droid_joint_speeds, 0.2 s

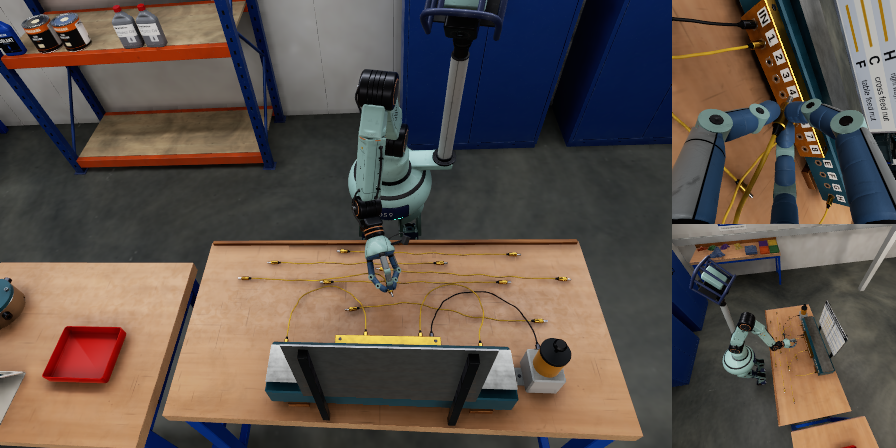R joints 13 16 137 -38 -48 75, 517 -11 151, 86 25 -44, 46 -77 44, 8, tips 0 -13 146, 9 4 145, -11 8 147. Torso joints 280. Base. Camera 1204 -18 1310, -62 -11 -78, -6 99 -10

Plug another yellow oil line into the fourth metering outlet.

[-0.38, 0.46, -0.13, 1.27, -0.18, -0.60, 1.00, 0.000, 0.000, 0.000, 0.000, 0.000, 0.000, 0.000, 0.000, 0.000, 0.000, 0.000, 0.000, 0.00]
